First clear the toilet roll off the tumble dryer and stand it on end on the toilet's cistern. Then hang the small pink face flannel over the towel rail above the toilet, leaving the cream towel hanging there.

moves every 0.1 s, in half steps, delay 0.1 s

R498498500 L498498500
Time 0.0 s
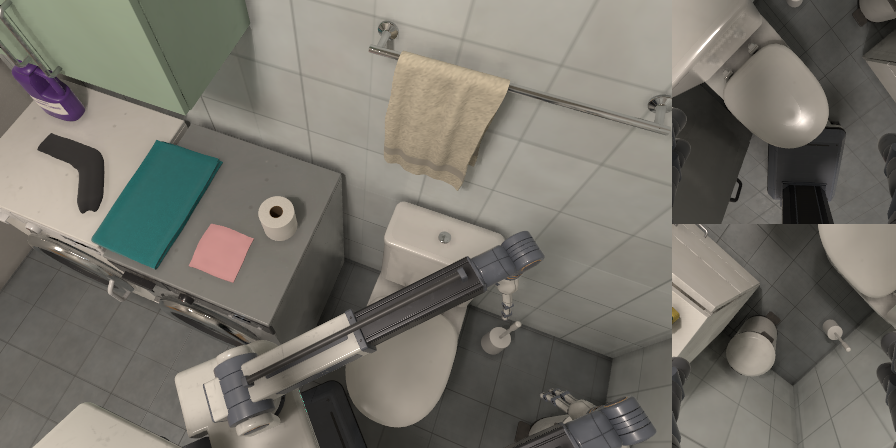C564 R621782257499600500462500592126t500425646i512574647m488574647e600727247 L591779334500600500538500407126t500575645i512426647m488426647e567725326

L485500505500500498500
L464502514503498495500
L436506526507496489500
L414512535508496485500
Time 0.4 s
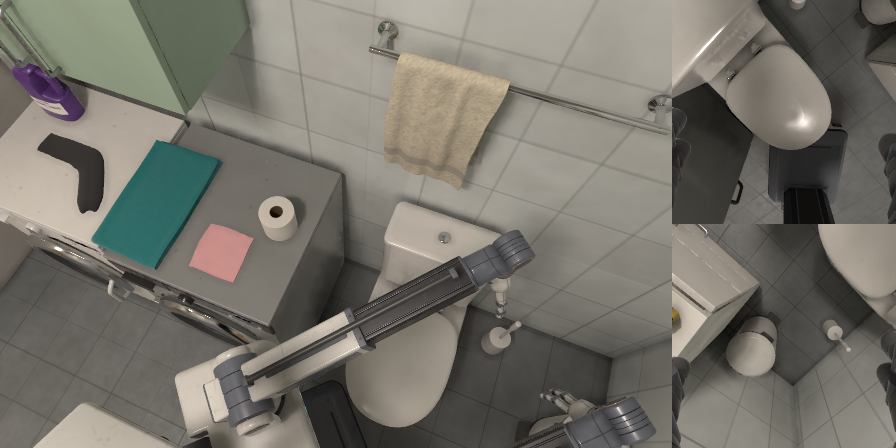C564 R621782257499600500462500592126t500425646i512574647m488574647e600727248 L584780338504600503539501408126t500575645i512426647m488426647e559727327

L398516542510496484500
L393516545510496482500
L394516547510496482500
L398516550510494482500
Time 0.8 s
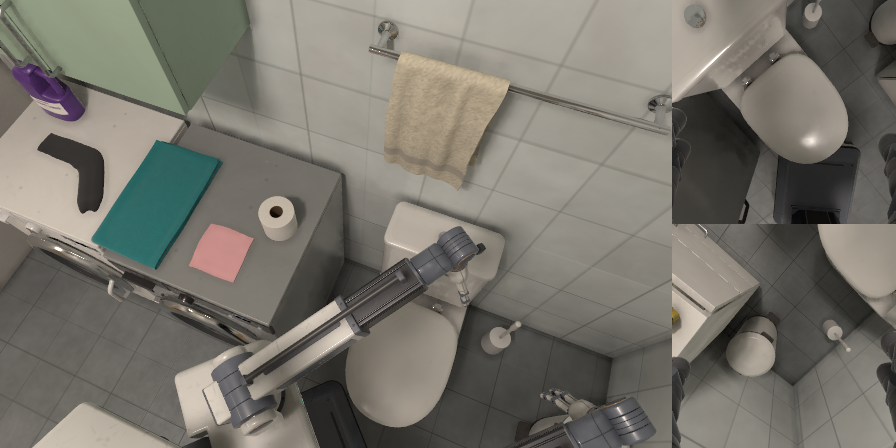C564 R621782257499600500462500592126t500425646i512574647m488574647e600727247 L565784346516598509541502409126t500575645i512426647m488426647e538731329

L402516557510494482500
L410518567512494482500
L420518578512494482500
L426516585510496482500
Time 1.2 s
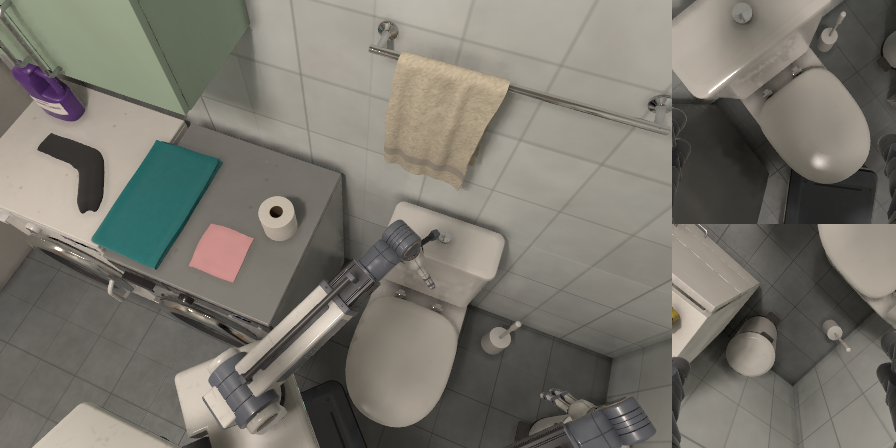C564 R621782257499600500462500592126t500425646i512574647m488574647e600728248 L546788359528594518545503411126t500575645i512426647m488426647e512737332

L428516588510496484500
L426514585510496486500
L423514581510494486500
L416514577510494484500
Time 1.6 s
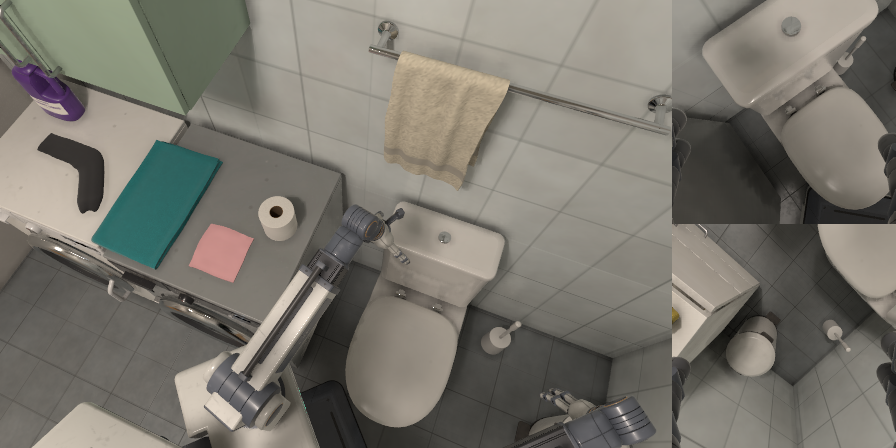C564 R621782257499600500462500592126t500425646i512574647m488574647e600728248 L529792380540588525549503413126t500575645i512426647m488426647e490744345

L410514569510496486500
L405512562510496486500
L401512555510496486500
L398512550509496488500
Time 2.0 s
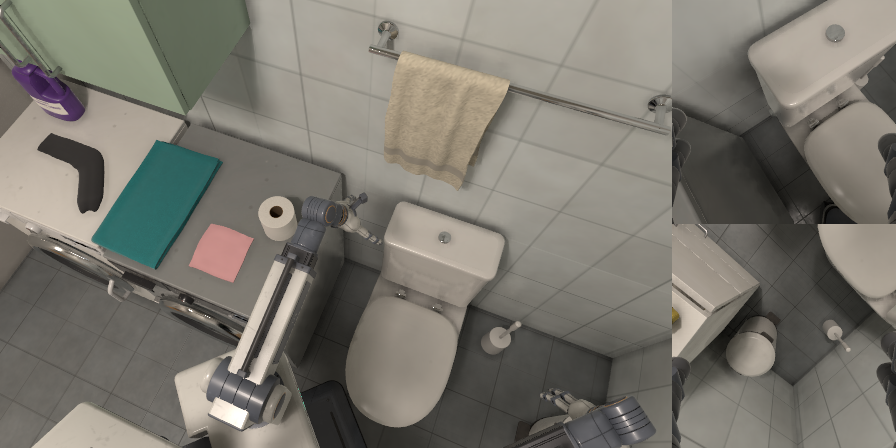C564 R621782257499600500462500592126t500425646i512574647m488574647e600728248 L511795393547582531551503414126t500575645i512426647m488426647e475749350

L395512545507496487500
L394512541507496487500
L392512538510496486500
L393514534510496486500
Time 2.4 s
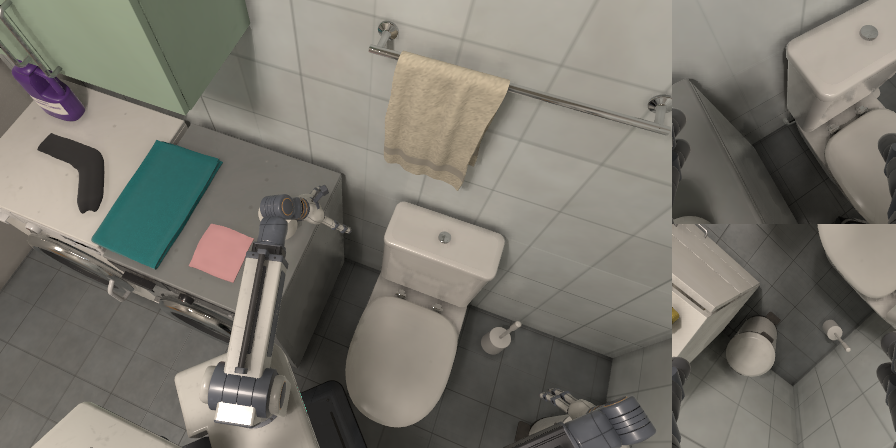C564 R621782257499600500462500592126t500425646i512574647m488574647e600728248 L489798403554575537554503416126t500575645i512426647m488426647e455754355

L390514530507494487500
L389514527507494487500
L390514513510496486500
L394516496510496484500
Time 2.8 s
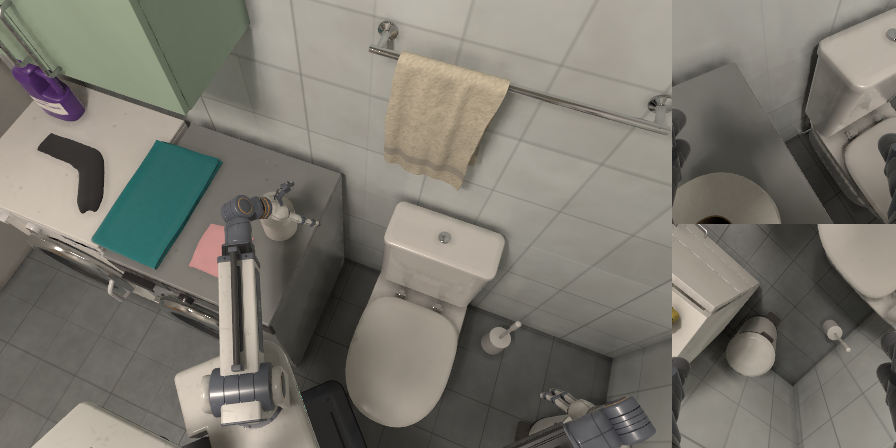C564 R621782257499600500462500592126t500425646i512574647m488574647e600728248 L463801409561565544557502418126t500575645i512426647m488426647e429762357

L396516480510494482500
L398518470510494482500
L415518468510496484500
L441514472507496487500
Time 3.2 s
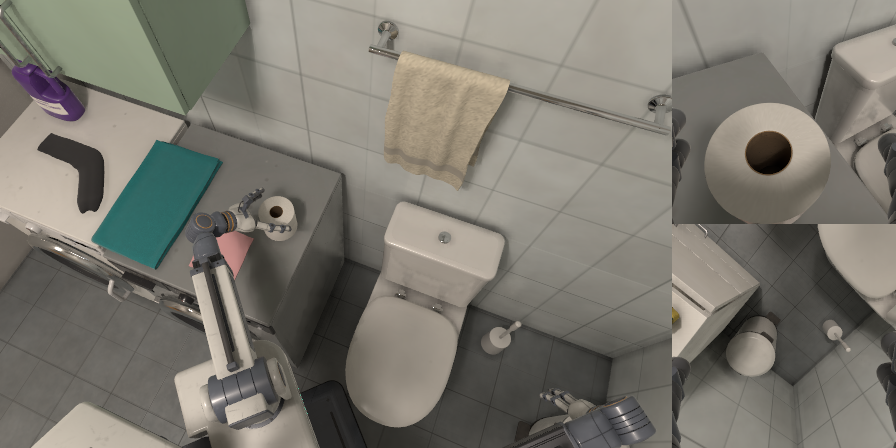C564 R621782257499600500462500592126t500425646i512574647m488574647e600728248 L444805405567555551560501420126t500575645i512426647m488426647e414769352

L469506482504498493500
L487500493
hold
hold
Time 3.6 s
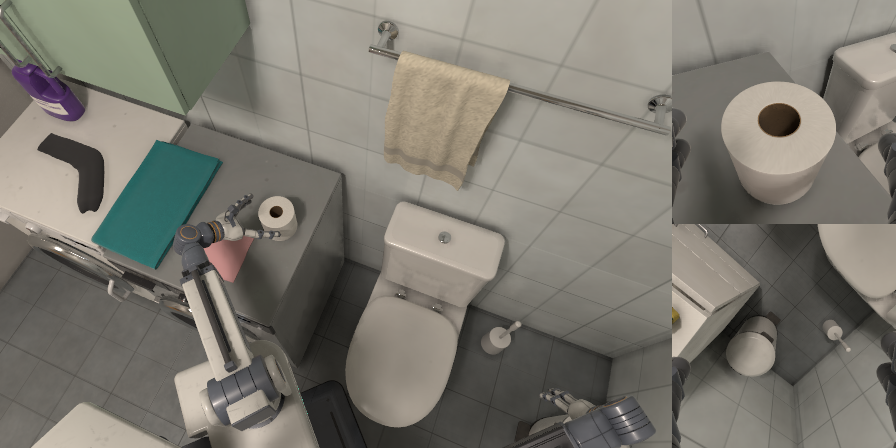C564 R621782257499600500462500592126t500425646i512574647m488574647e600728248 L438806402569550553561500421126t500575645i512426647m488426647e407773347

L500498498
hold
hold
L500496498
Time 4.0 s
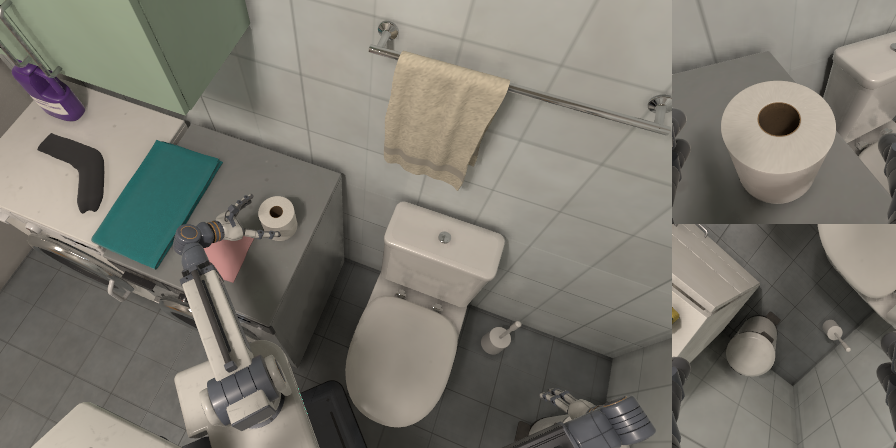C564 R621782257499600500462500592126t500425646i512574647m488574647e600728248 L438806402569550553561500421126t500575645i512426647m488426647e407773347

hold
hold
L500500498
L505508503
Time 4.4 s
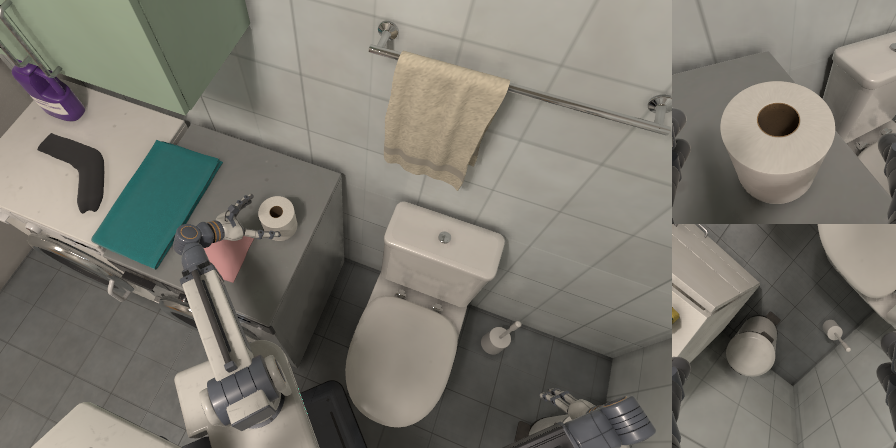C564 R621782257499600500462500592126t500425646i512574647m488574647e600728248 L438806402569550553561500421126t500575645i512426647m488426647e407773347

L512518511
L521528517
L524534518
L524536518
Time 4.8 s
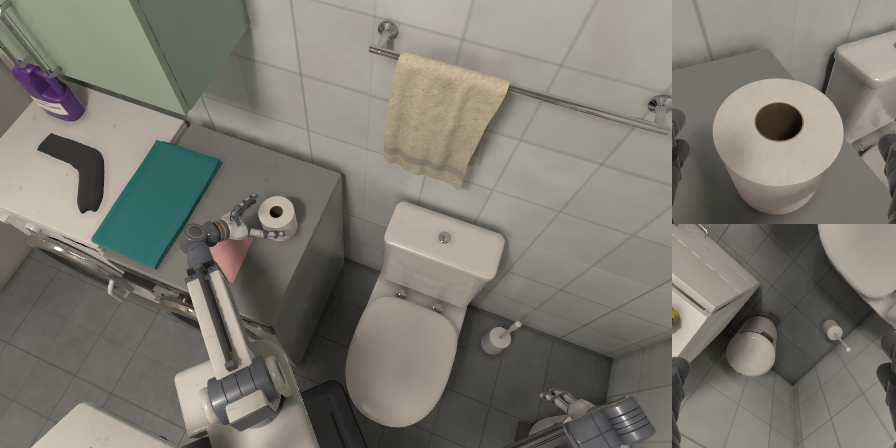C564 R621782257499600500462500592126t500425646i512574647m488574647e600728248 L442812405569550553561500421126t500575645i512426647m488426647e410778350

L526536521
L526536521500498500500
L524534520
L521530517
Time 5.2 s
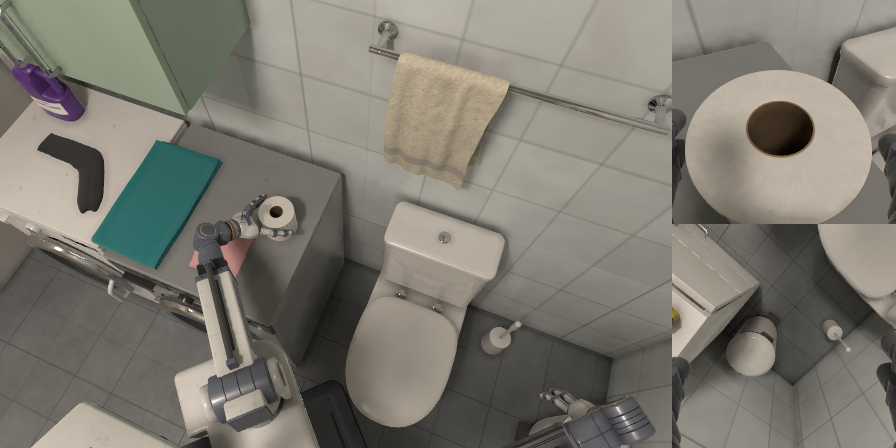C564 R621782257499600500462500592126t500425646i512574647m488574647e600728248 L447819409568550553561500421126t500575645i512426647m488426647e413783353

L517524514
L508514508
L504504501
hold
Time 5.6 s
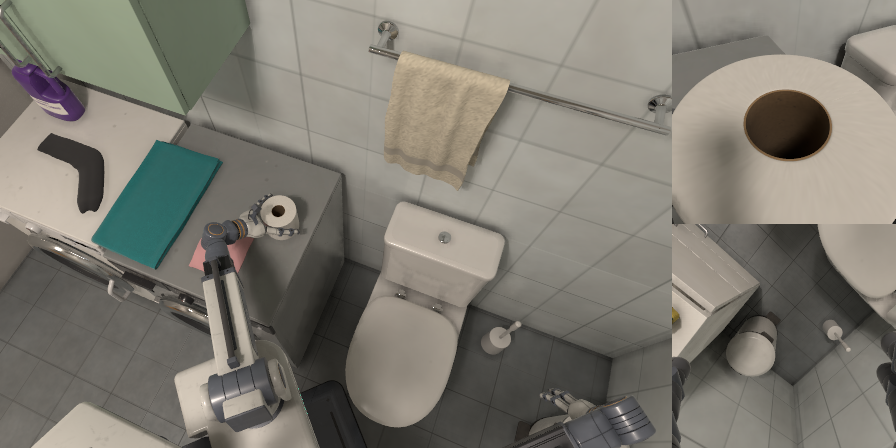C564 R621782257499600500462500592126t500425646i512574647m488574647e600728248 L450824412568550553562500421126t500575645i512426646m488426647e416787356

Lm500504500
Lm500512500
Lm500512500
Lm500511499
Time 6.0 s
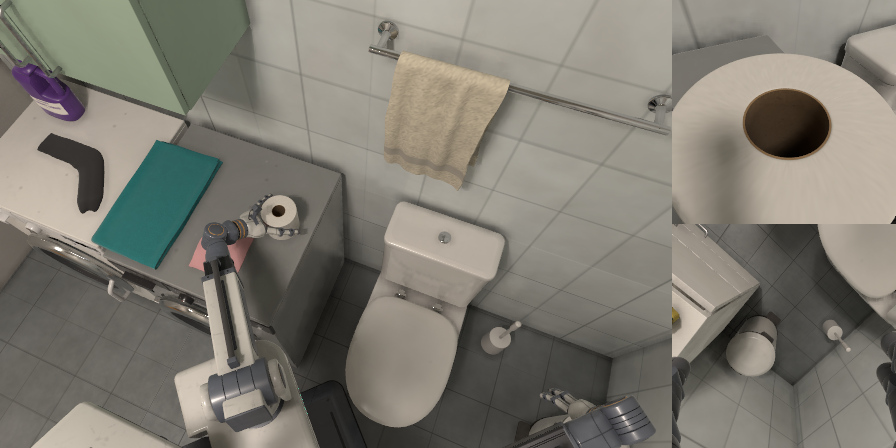C564 R621782257499600500462500592126t500425646i512574647m488574647e600728248 L450824412568550553562500421126t500575645i512426646m488435647e416787356

Lm500511500
Lt500496501i500503501m500501500
Lt500487504i500510503m500505502
Lt500479506i500516505m500512503
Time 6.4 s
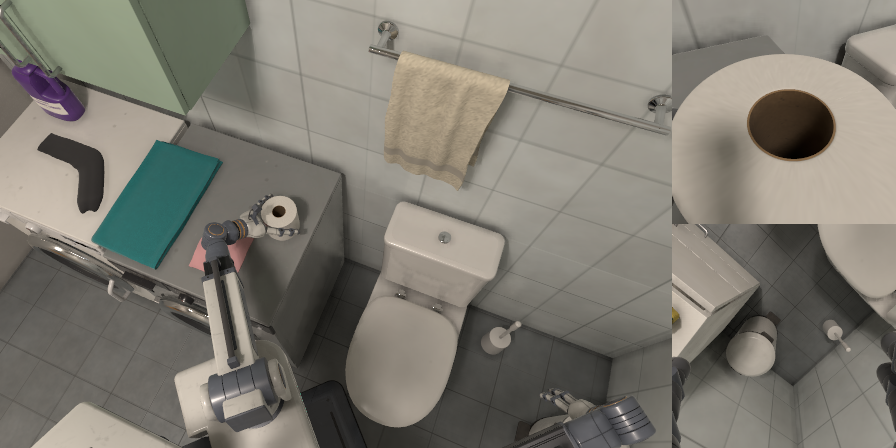C564 R621782257499600500462500592126t500425646i512574647m488574647e600728248 L450824412568550553562500421119t500571647i512429648m488440647e416787356

Lt500481505i500515504m500516502
Lt500485502i500512502m500520501
Li500508501m500521501
Lt500486501i500506500m500522500
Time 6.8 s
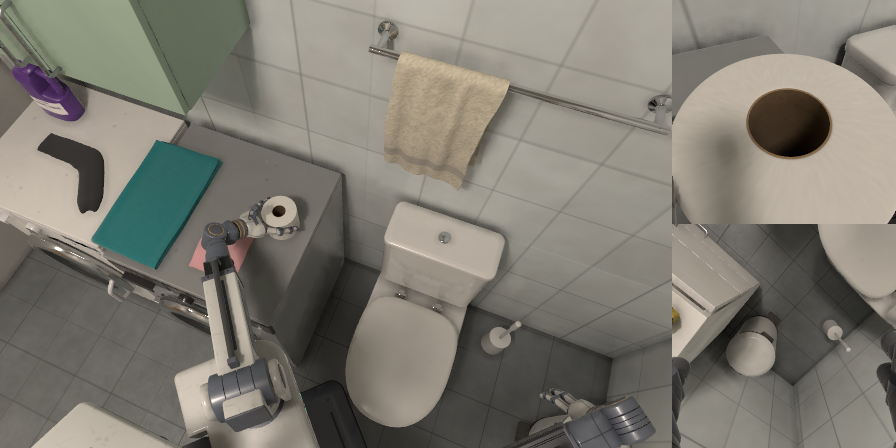C564 R621782257499600500462500592126t500425646i512574647m488574647e600728248 L450824412568550553562500421103t500562649i512441650m488443647e416787356

Lt500485501i500505500m500522500
Lt500484500i500505499m500523499
Lt500484500i500505499m500524499
L498498500t500483500i500506499m500526499
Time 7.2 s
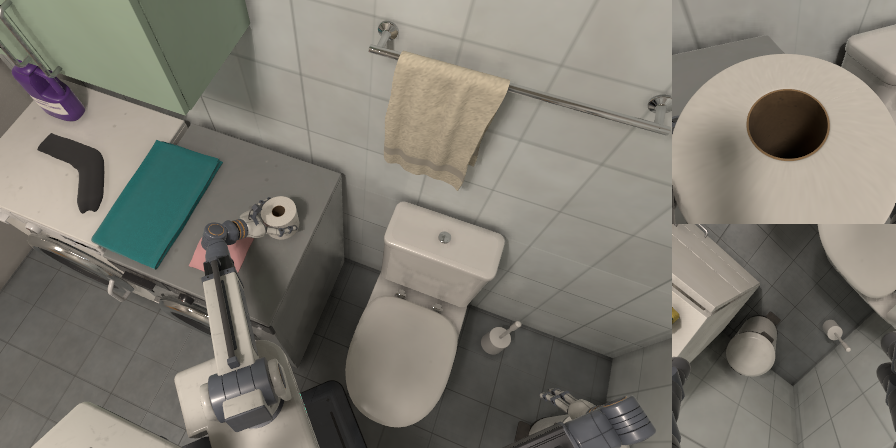C564 R621782257499600500462500592126t500425646i512574647m488574647e600728248 L450824412568550553562500421096t500558648i512446650m488445647e416787356

L498498501t500483499i500505499m500527498
hold
hold
hold
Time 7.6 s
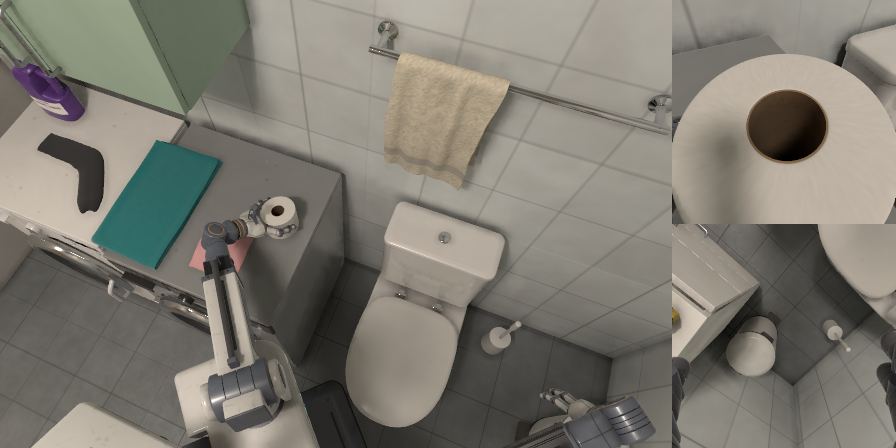C564 R621782257499600500462500592126t500425646i512574647m488574647e600728248 L450824412568550553562500421090t500556646i512449648m488448647e416787356

hold
R499492498 L500492498
R499480498e500482500 L500480498e500484500
R500464498e502466499 L500462498e498466500
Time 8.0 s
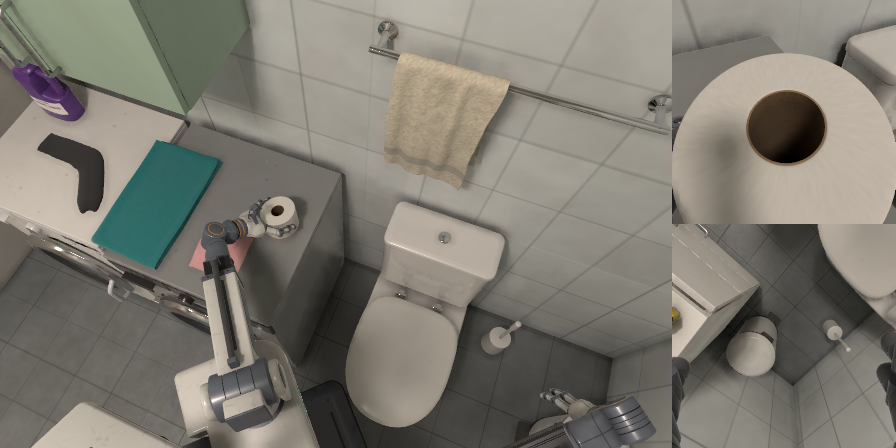C564 R621781257499600500462500592126t500425646i512574647m488574647e600727248 L450823412568550553562500421089t500555646i512450648m488448647e416787356

R500450498e501454502 L499448498e498452500
R499448498e500450500 L499446498e498452500
R499454498e500456500 L498454500e498458500
R498458500e500458500 L500458500e500460502
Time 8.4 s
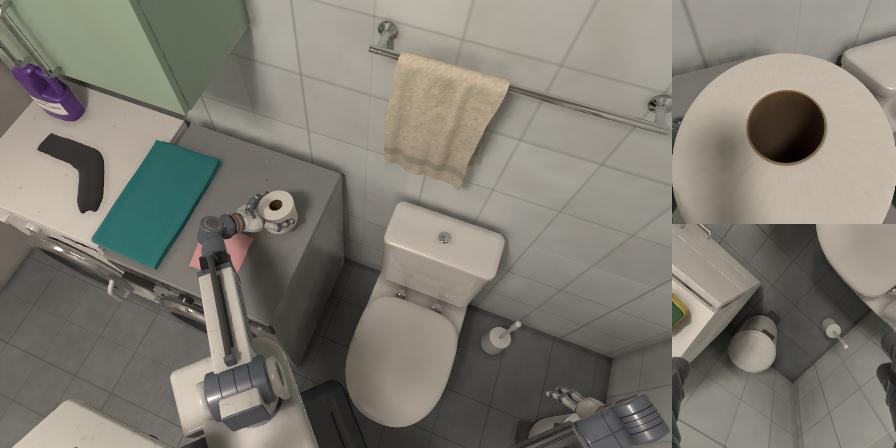C564 R621771257499600500462500592126t500425646i512574647m488574647e600718247 L450813412568550553562500421088t500555646i512450648m488448647e416778356

R500464500e500464500 L500464498e500464500
R500478498e500478500 L499476498e499478498
hold
hold
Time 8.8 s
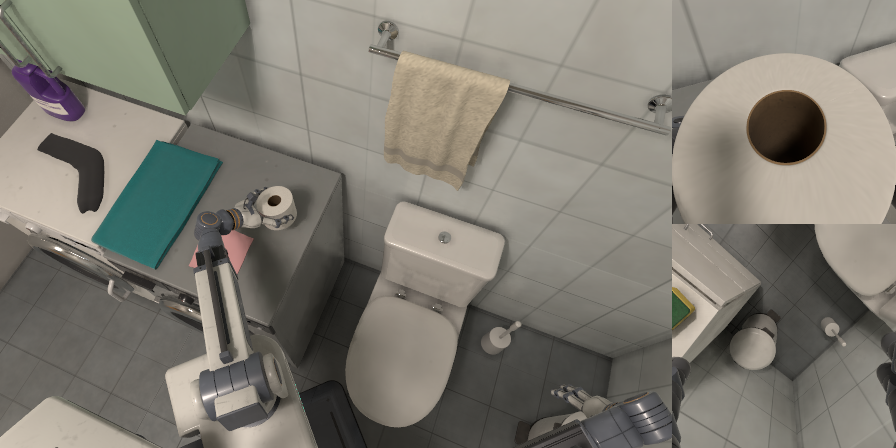C564 R621765257499600500462500592126t500425646i512574647m488574647e600711248 L450808412568550553562500421088t500555646i512450648m488448647e416771356

hold
L500496498
hold
L515498497
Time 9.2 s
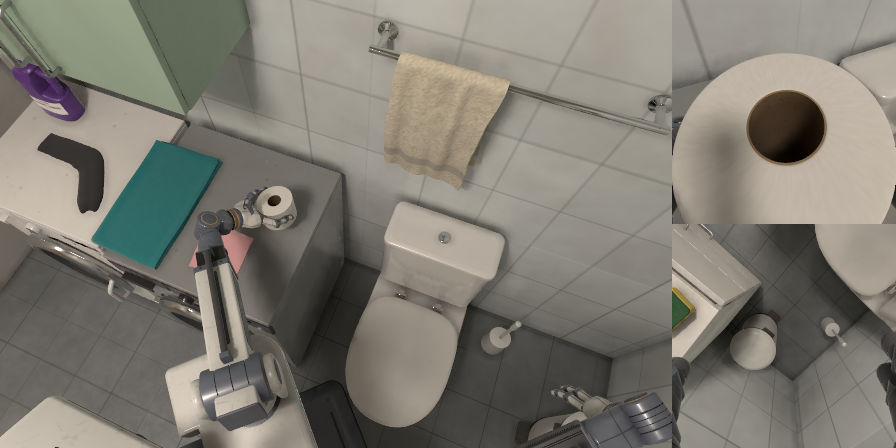C564 R621765257499600500462500592126t500425646i512574647m488574647e600711247 L450808412568550553562500421088t500555646i512450648m488448647e416771356

L535498498
L566500499
L591502499
L605504498
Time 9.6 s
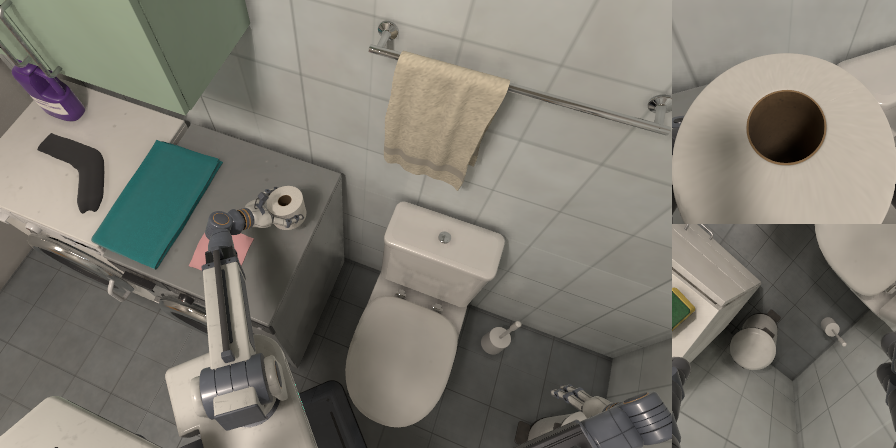C564 R621765257499600500462500592126t500425646i512574647m488574647e600711247 L463809413568550553561500421088t500555646i512450648m488448647e426771356

L607504499
L608502497
L608502497
L610504497
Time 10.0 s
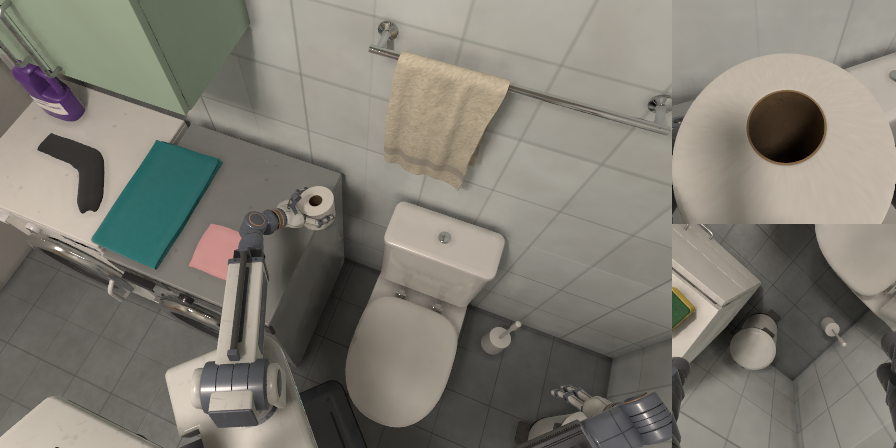C564 R621765257499600500462500592126t500425646i512574647m488574647e600711248 L483810413568550553562500421088t500555646i512450648m488448647e439772356

L610508497
L608510497
L606512494
L607516492
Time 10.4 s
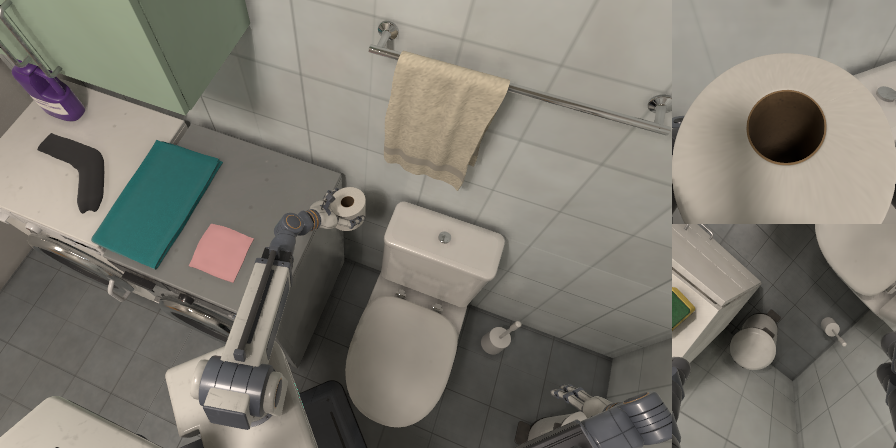C564 R621765257499600500462500592126t500425646i512574647m488574647e600711247 L510813412568550553562500421088t500555646i512450648m488448647e462775356

L607518492
L605522492
L603524489
L604526487
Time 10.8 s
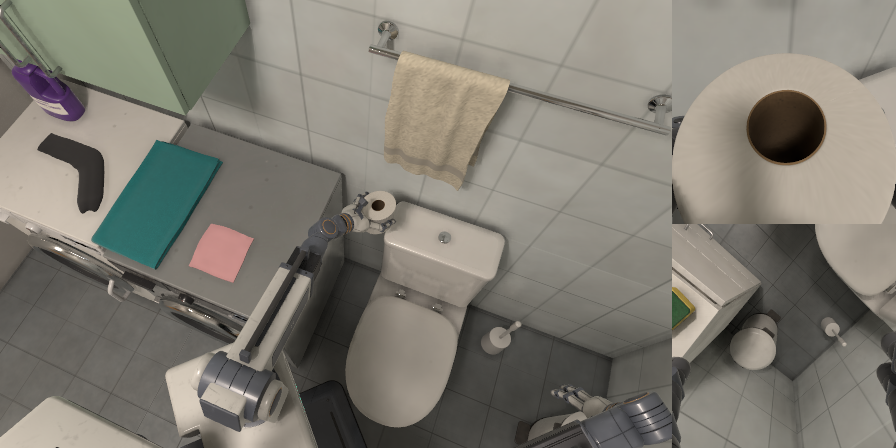C564 R621765257499600500462500592126t500425646i512574647m488574647e600711247 L533818411568550553562500421088t500555646i512450648m488448647e481779357

L604526487
L596528492
L585528495
L564528501
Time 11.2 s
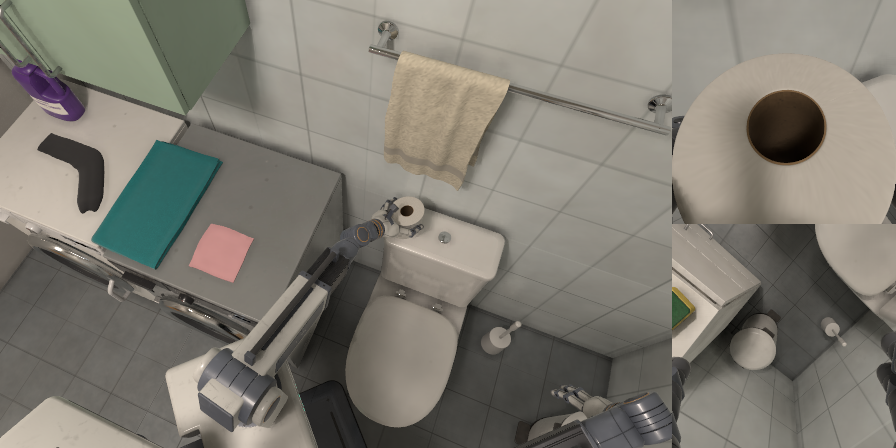C564 R621765257499600500462500592126t500425646i512574647m488574647e600711247 L554825410568550553562500421088t500555646i512450648m488448647e498786358

L539528507
L522528513
L512526517
L505518512
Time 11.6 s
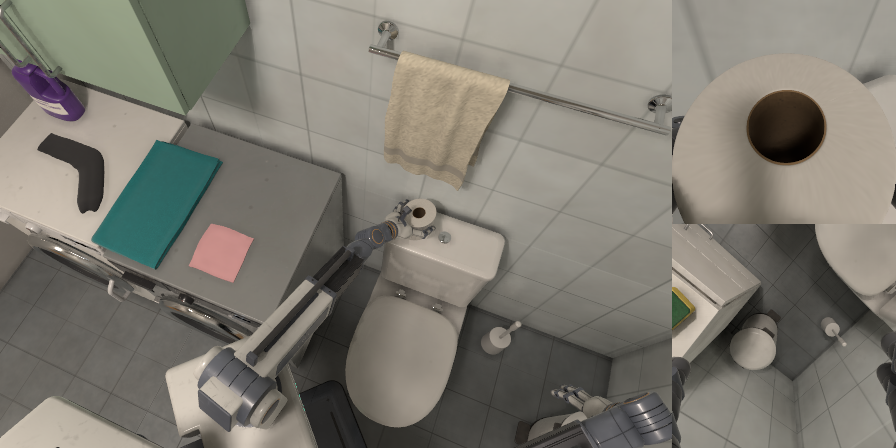C564 R621765257499600500462500592126t500425646i512574647m488574647e600711247 L560831412568550553562500421088t500555646i512450648m488448647e504790360

hold
hold
hold
L498496500
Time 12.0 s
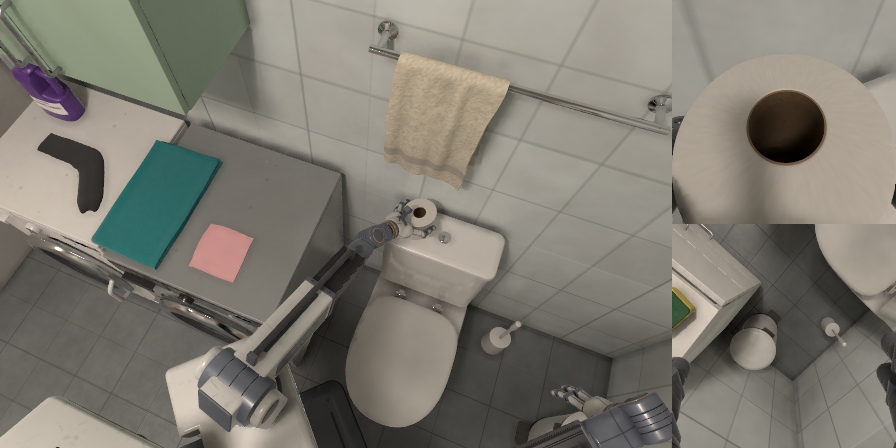C564 R621765257499600500462500592126t500425646i512574647m488574647e600711247 L561833413568550553562500421088t500555646i512450648m488448647e505793362

hold
hold
L498496500
hold
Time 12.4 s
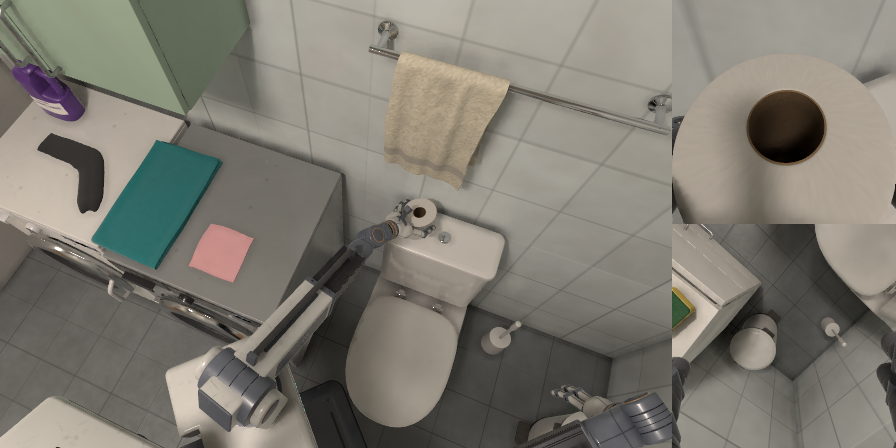C564 R621765257499600500462500592126t500425646i512574647m488574647e600711247 L561833413568550553562500421088t500555646i512450648m488448647e505793362

hold
hold
L498498500
L498504500
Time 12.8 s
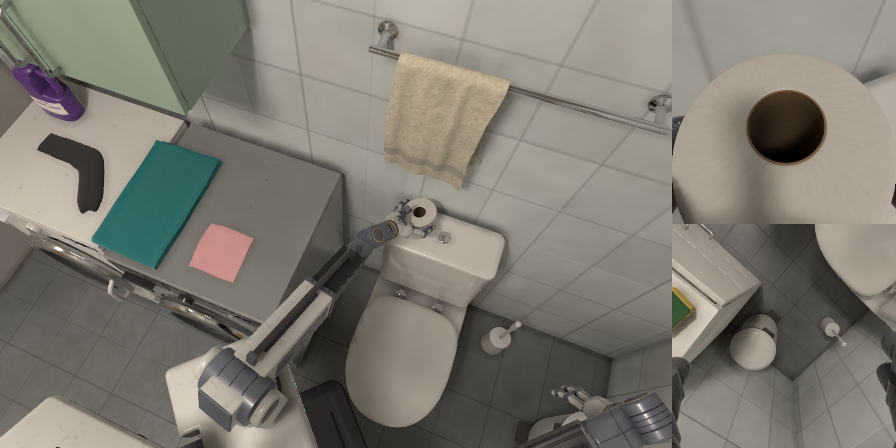C564 R621765257499600500462500592126t500425646i512574647m488574647e600711247 L561833413568550553562500421088t500555646i512450648m488448647e505793362

L499508498
L499508498
L499506498
L498508500
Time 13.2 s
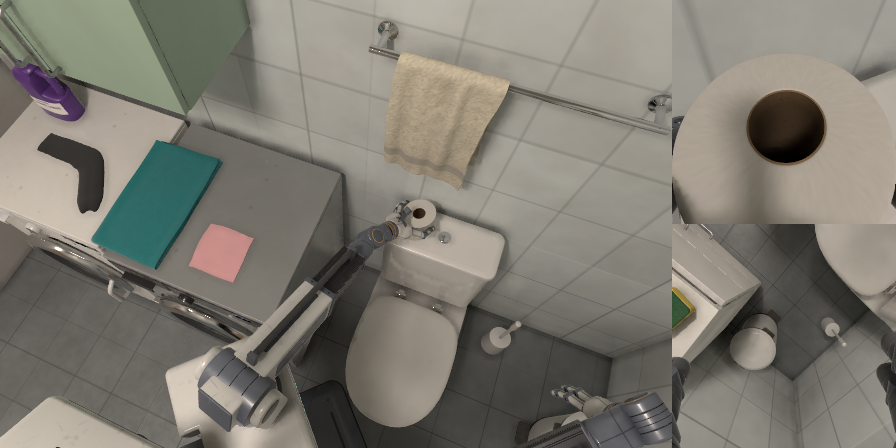C564 R621765257499600500462500592126t500425646i512574647m488574647e600711247 L561835413568550553562500421088t500555646i512450648m488448647e505794362

L498508500
L498508500
L499508498
L499508498
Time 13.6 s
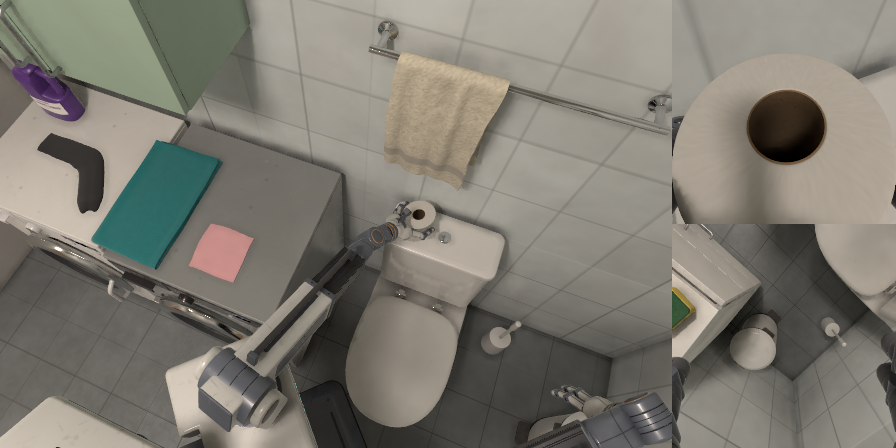C564 R621765257499600500462500592126t500425646i512574647m488574647e600711247 L561837413568550553562500421088t500555646i512450648m488448647e505796362

L498496500
L498494500
hold
hold
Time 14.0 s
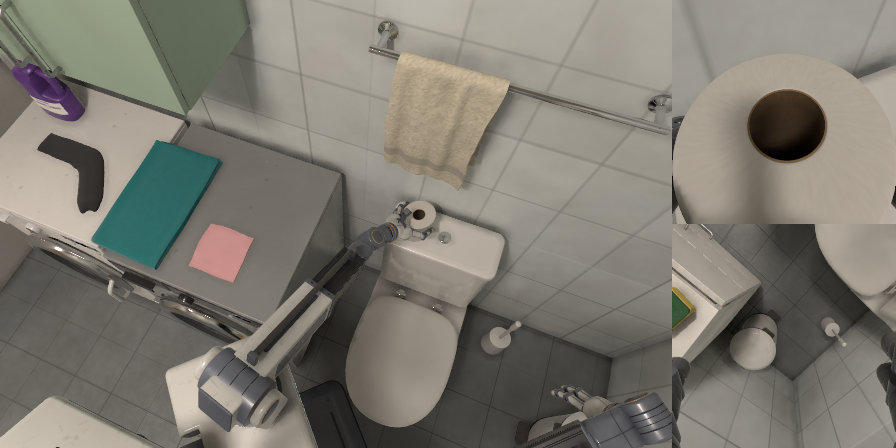C564 R621765257499600500462500592126t500425646i512574647m488574647e600711247 L561837413568550553562500421088t500555646i512450648m488449647e505796362

hold
hold
Lt500491501i500501500m500518500
Lt500497500m500505500
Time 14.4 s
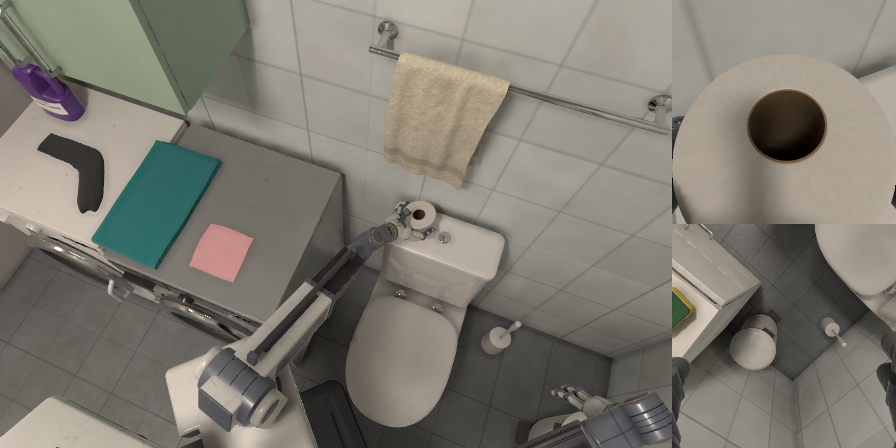C564 R621765257499600500462500592126t500425646i512574647m488574647e600711247 L561837413568550553562500421088t500555646i512450648m488448647e505796362

Lt500501500i500499500m500499500
Lt500502500i500497500m500498500
Lt500503500i500496500m500498500
Lt500504500i500495500m500496500
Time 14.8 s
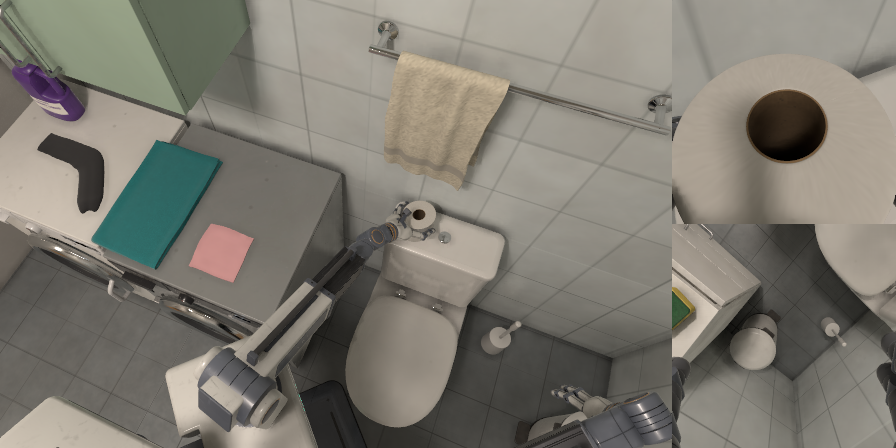C564 R621765257499600500462500592126t500425646i512574647m488574647e600711247 L561837413568550553562500421095t500558646i512447648m488445646e505796362

Lt500514500i500486500m500486500
Lt500519498i500485499m500484500
Lt500513499i500485498m500488500
Lt500504500m500494500
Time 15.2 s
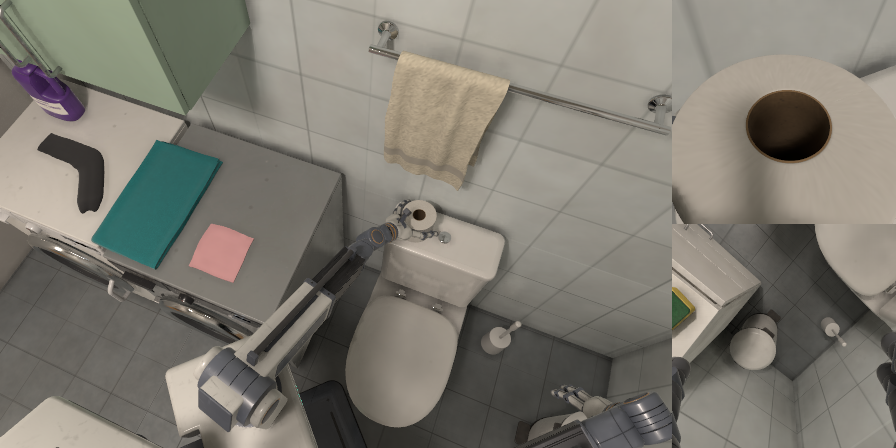C564 R621765257499600500462500592126t500425646i512574647m488574647e600711247 L561837413568550553562500421126t500576645i512431648m488428647e505796362

Lt500499501
hold
Li500499500
Lt500499500
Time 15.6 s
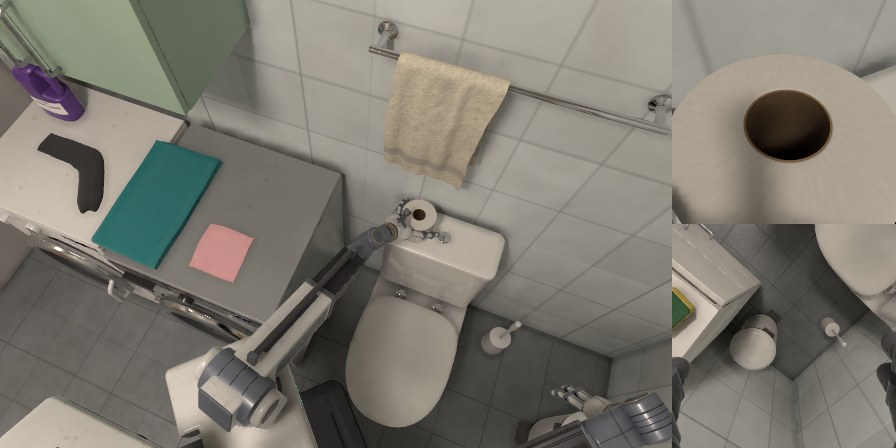C564 R621765257499600500462500592126t500425646i512574647m488574647e600711247 L561837413568550553562500421126t500576645i512426647m488426647e505796362

hold
hold
L488478491
L477458482502502500500
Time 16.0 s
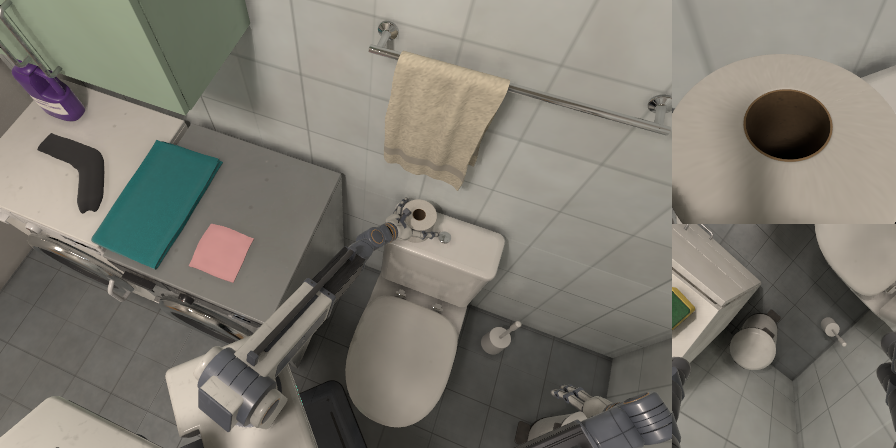C564 R621765257499600500462500592126t500425646i512574647m488574647e600711247 L560837413568550553562500421126t500575645i512426647m488426647e505796362

L467438474
L458428470t500495500i500504500m500504500
L443428472501504506500t500488500i500512500m500512500
L429436477503510513500t500488500i500511500m500511500
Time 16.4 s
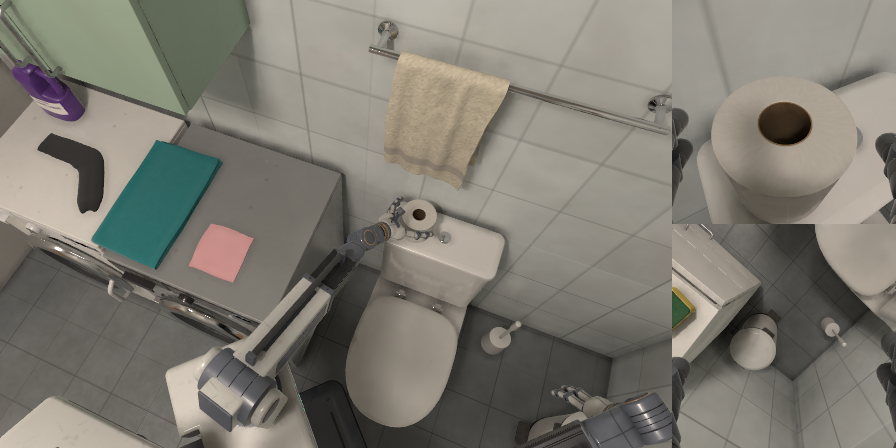C564 R621765257499600500462500592126t500425646i512574647m488574647e600711247 L551823407568551552560502420120t500569646i512432647m488432647e496783356

L415454484505516522500t500490500i500510500m500511500
L405470492506520528500t500493500i500510500m500511500
L404476496505520532500t500495500i500511500m500511500
L404478498507522532500t500495500i500510500m500511500
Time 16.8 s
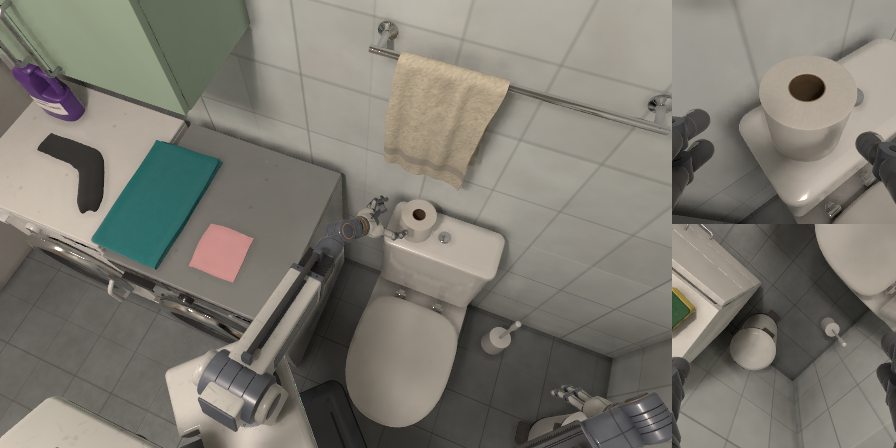C564 R621765257499600500462500592126t500425646i512574647m488574647e600711247 L535816405565560547549513414097t500558646i512444647m488445647e485774354

L404480496507522532500t500494500i500510500m500511500
L404482496507522532500t500493500i500511500m500511500
L404480496507522532500t500492500i500511500m500511500
L404480496505522532500t500491500i500511500m500511500
